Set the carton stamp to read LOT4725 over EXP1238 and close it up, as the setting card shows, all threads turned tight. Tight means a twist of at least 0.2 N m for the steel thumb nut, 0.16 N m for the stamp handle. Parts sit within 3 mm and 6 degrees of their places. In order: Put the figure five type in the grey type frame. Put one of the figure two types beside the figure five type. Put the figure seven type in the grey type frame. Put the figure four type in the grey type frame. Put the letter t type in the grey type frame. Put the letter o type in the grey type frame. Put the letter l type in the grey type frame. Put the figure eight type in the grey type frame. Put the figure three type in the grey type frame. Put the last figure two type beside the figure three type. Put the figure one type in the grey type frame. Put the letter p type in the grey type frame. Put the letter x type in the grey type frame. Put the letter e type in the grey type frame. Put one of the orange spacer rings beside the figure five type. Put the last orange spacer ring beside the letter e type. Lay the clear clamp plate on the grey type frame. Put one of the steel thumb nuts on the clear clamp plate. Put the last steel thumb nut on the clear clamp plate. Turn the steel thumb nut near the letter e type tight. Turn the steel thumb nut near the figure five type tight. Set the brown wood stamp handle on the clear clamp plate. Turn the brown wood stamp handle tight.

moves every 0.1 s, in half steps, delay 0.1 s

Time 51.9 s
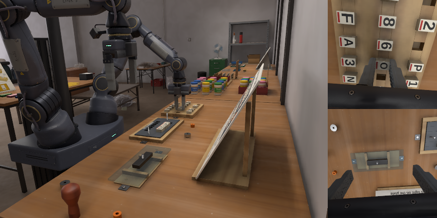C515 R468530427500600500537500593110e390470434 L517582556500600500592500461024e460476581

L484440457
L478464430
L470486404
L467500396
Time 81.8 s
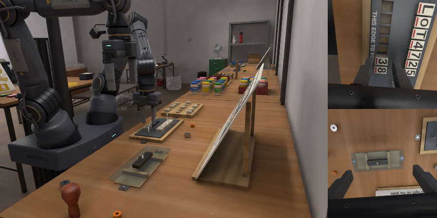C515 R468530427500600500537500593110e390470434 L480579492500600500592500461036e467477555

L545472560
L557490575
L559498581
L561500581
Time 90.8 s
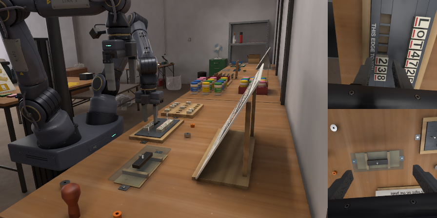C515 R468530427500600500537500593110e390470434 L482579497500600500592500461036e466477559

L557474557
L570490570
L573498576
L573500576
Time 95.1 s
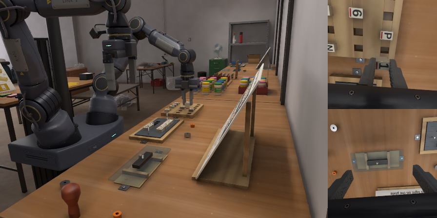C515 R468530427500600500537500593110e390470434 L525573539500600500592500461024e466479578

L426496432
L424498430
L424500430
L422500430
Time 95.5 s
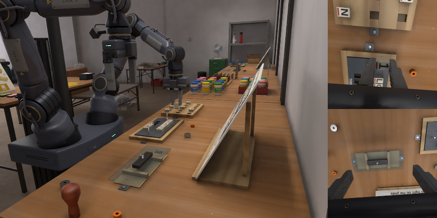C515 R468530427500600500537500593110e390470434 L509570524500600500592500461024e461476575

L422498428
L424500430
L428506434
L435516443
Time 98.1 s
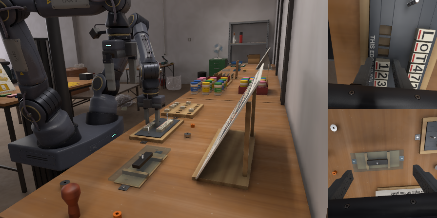C515 R468530427500600500537500593110e390470434 L483585501499600500592501461036e468477559

L520444524
L542458547
L560476565
L569492576
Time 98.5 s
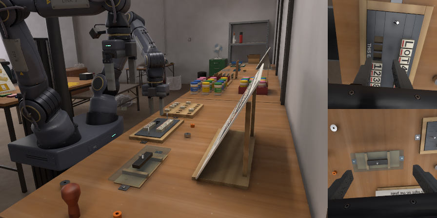C515 R468530427500600500537500593110e390470434 L490574507500600499592500461036e462475567

L573498580
L575498580502498498500
L575500580
L575498580
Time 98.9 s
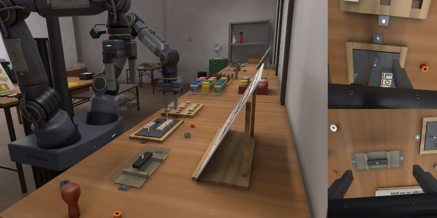C515 R468530427500600500537500593110e390470434 L507574524500600500592500462036e461475574

L573498580
L573500578
L571504574
L562508565
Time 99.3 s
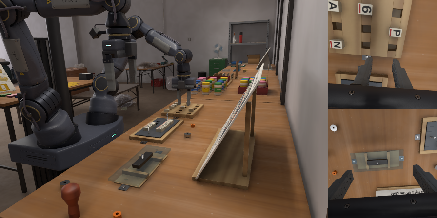C515 R468530427500600500537500593110e390470434 L523574542500600500592500462036e464478578

L540522545
L518532523e523518510
L505522508
hold
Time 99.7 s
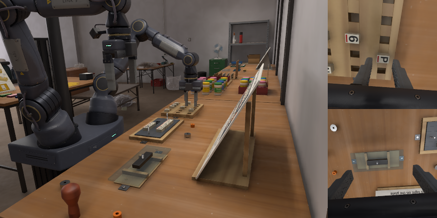C515 R468530427500600500537500593110e390470434 L531579550500600500592500462036e469482581

L498498498
hold
L498500498
L498512498
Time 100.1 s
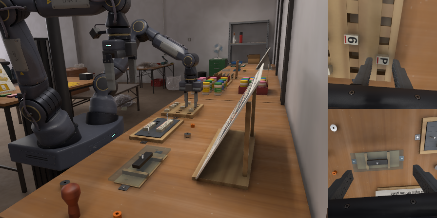C515 R468530427500600500537500593110e390470434 L531580550500600500592500462036e470483581

L498522500
L500522500
L498518500
hold
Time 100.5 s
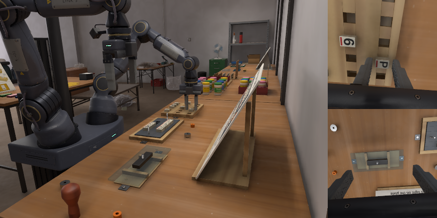C515 R468530427500600500537500593110e390470434 L531584550500600500592500462036e472484581

L498502500
hold
L498498500500502500477
hold
hold
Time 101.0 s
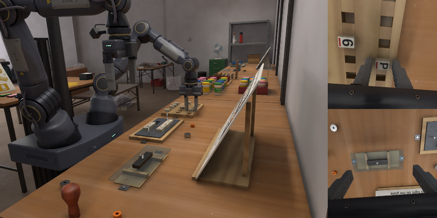C515 R468530427500600500537500593110e390470434 L531585550500600500592500461036e472484581

hold
hold
hold
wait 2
L498476500
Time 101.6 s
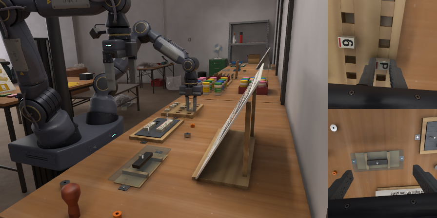C515 R468530427500600500537500593110e390470434 L531585550500600500592500461024e472484581

L498450498
L489432491
L478426482
L461444463
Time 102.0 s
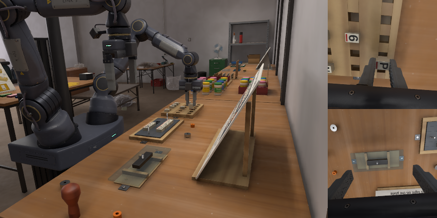C515 R468530427500600500537500593110e390470434 L530576549500600500592500461024e468481581

L445470446
L434486435
L428494432
L426498430
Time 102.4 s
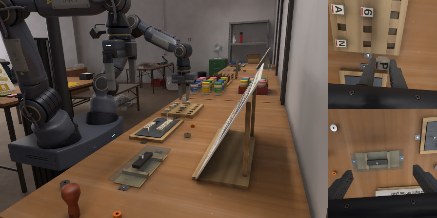C515 R468530427500600500537500593110e390470434 L520568538500600500592500461024e461477579

L426500430
L428500432
L430498432
L428498432
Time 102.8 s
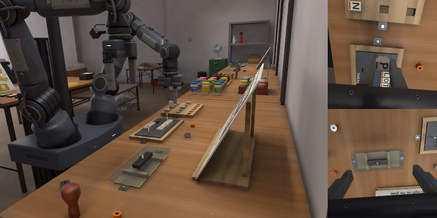C515 R468530427500600500537500593110e390470434 L504568523500600500592500461024e458474576

L428502432
L437518441
L452534454
L470542472
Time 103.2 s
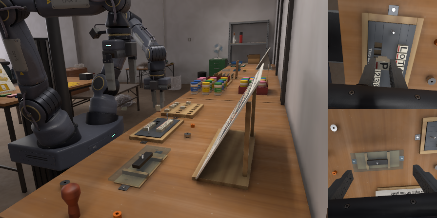C515 R468530427500600500537500593110e390470434 L489569509500600501592500461024e459473571

L487538489
L496522498
L498506500
hold
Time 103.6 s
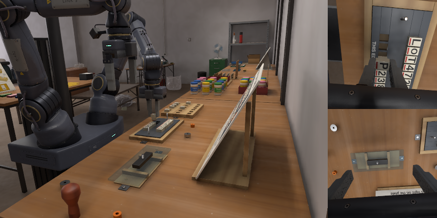C515 R468530427500600500537500593110e390470434 L485577505500600500592500461024e463475566

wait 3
L500498502
L500498504
hold
hold
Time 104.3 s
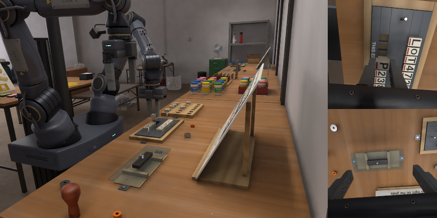C515 R468530427500600500537500593110e390470434 L485577505500600500592500461024e463475566

hold
L498512500
L498524500
L498528500
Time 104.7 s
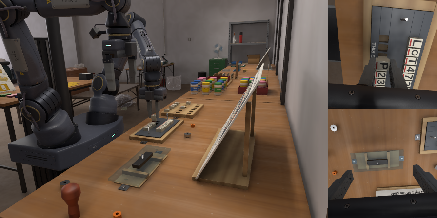C515 R468530427500600500537500593110e390470434 L485579505500600500592500461024e464475566

L498526500
L498522500
L498518500500500500512
L498510502
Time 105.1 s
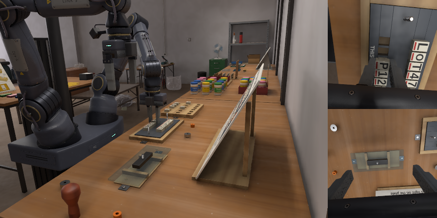C515 R468530427500600500537500593110e390470434 L485585505500600500592500461024e467477563

hold
hold
hold
hold
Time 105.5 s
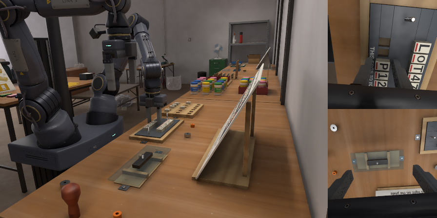C515 R468530427500600500537500593110e390470434 L485586505500600500592500461036e467477563

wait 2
L500474502
L502450506
L510446523
L522452544
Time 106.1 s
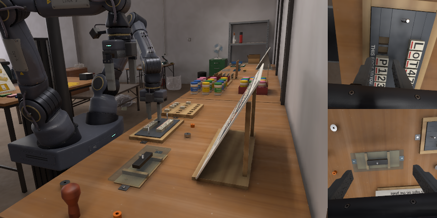C515 R468530427500600500537500593110e390470434 L486579506500600500592500461036e465476565

L534472567
L543490585
L548498592
L548498592
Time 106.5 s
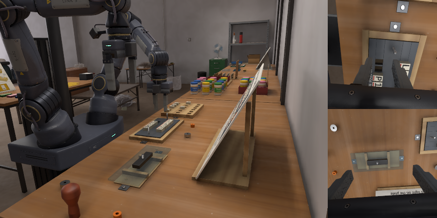C515 R468530427500600500537500593110e390470434 L494574521500600500592500461036e457474575

L548498592
L548500590
L548498588
L546498588
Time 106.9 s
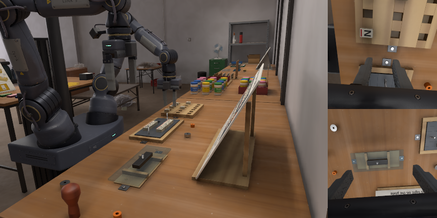C515 R468530427500600500537500593110e390470434 L505574541499600500592500461036e453473581

L546498592
L546500588
L548500590500498498500
L548498588
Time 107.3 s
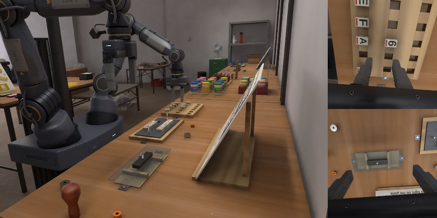C515 R468530427500600500537500593110e390470434 L516574561500600500592500461036e453474584

L546498588
L546500588
L543504583
L536510571
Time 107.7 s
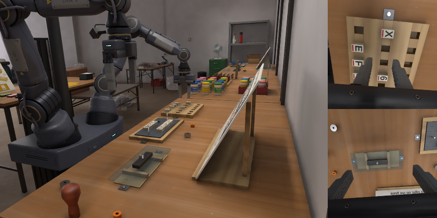C515 R468530427500600500537500593110e390470434 L527574580500600500592500462036e457477587

L524522546
L510530521
L502520506
hold
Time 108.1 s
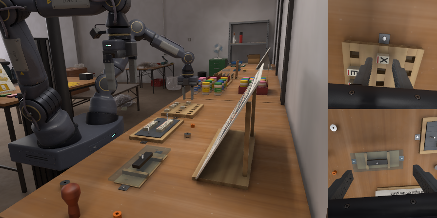C515 R468530427500600500537500593110e390470434 L531579589500600500592500462036e463482590

hold
L498498498
hold
L498498498
L498498496
hold
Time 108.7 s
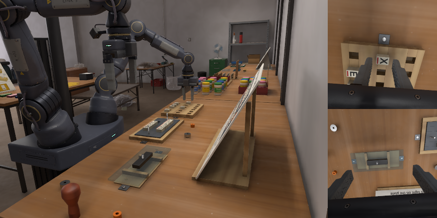C515 R468530427500600500537500593110e390470434 L531580589500600500592500462036e463482590

hold
hold
L498510500
L498522500
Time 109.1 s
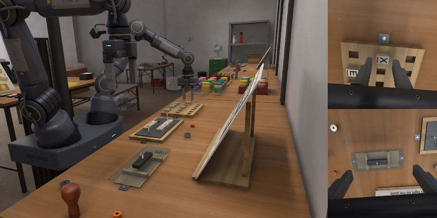C515 R468530427500600500537500593110e390470434 L531580589500600500592500462036e463482589

L498524502
L498520500
hold
hold
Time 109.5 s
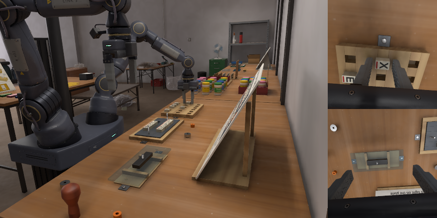C515 R468530427500600500537500593110e390470434 L531585589500600500592500462036e465483590

L498498500
L498500500500500500477
hold
L498498500
hold
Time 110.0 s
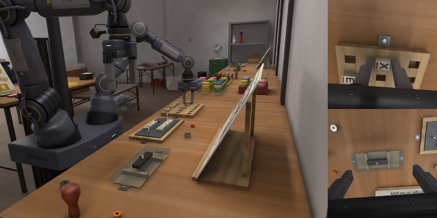C515 R468530427500600500537500593110e390470434 L531585589500600500592500462036e465483590

hold
hold
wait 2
L498470500
L496442496
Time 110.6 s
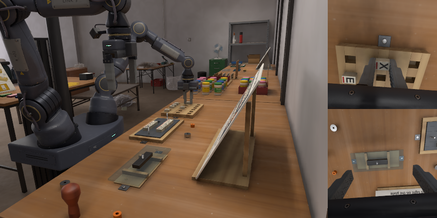C515 R468530427500600500537500593110e390470434 L531585589500600500592500462024e465483590

L486432479
L476438458
L462460433
L450486412
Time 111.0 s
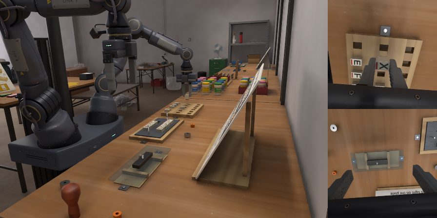C515 R468530427500600500537500593110e390470434 L529572584501600500592499462024e458478588

L446498404
L444498402
L444498404
L446498406
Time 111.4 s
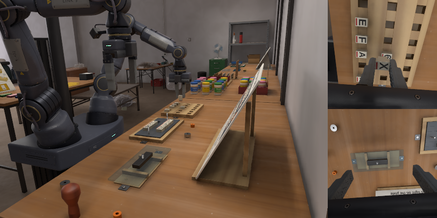C515 R468530427500600500537500593110e390470434 L517571564500600500592500462024e452474584

L446500402
L446500402
L446498402
L446498402
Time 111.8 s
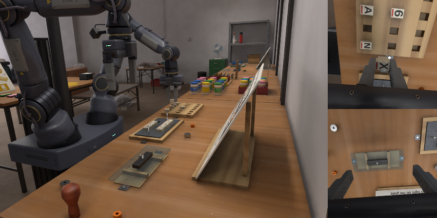C515 R468530427500600500537500593110e390470434 L506571543500600500592500462024e450472582

L444500404
L444500404e530506475
L448506410
L455514420
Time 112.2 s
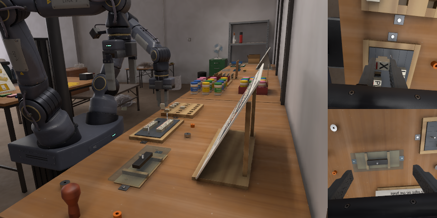C515 R468530427500600500537500593110e390470434 L494571522500600500592500462024e454473577

L469526446
L484534475
L493524493
hold
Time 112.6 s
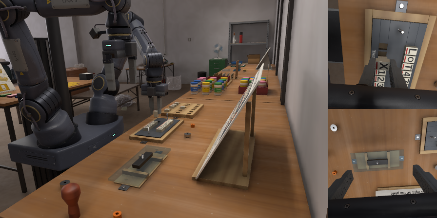C515 R468530427500600500537500593110e390470434 L487576510500600500592500462024e461475570

hold
hold
hold
L500500502
L500500504
